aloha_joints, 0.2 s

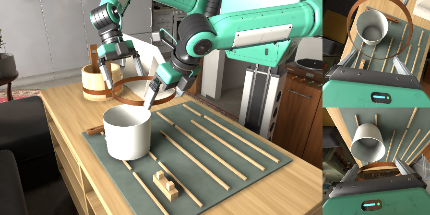R joints 114 29 -128 74 -37 56 120, 726 -151 240, 6 47 -88, -99 12 -1, 110. L joints 102 16 -108 57 -48 70 116, 750 33 242, -5 -47 -88, -99 12 -1, 110. Torso joints 708. Base. Camera 1238 450 541, -67 -59 -45, -66 75 0
[1.772, 0.287, -1.877, 1.000, -0.831, 1.220, 2.016, 1.00, 1.994, 0.513, -2.226, 1.299, -0.646, 0.982, 2.094, 1.00, 0.708, 0.000, 0.000, 0.000]

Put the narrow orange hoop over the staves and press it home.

[1.774, 0.314, -1.838, 0.993, -0.798, 1.282, 1.936, 1.00, 2.044, 0.521, -2.225, 1.393, -0.634, 0.904, 2.206, 1.00, 0.708, 0.000, 0.000, 0.000]
